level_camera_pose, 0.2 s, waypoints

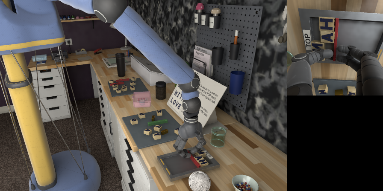R 191 693 848, 2 100 1, -95 2 -32, 10, tips 0 -17 158, 15 15 161, -15 15 161. Base. Camera 1460, -2 41 91, 100 4 0
R548673462502600501405502468010t500500500i500500500m500500500 B500500500

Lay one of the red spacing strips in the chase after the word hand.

R549671461514599505406514468022t500490501i500508500m500508500
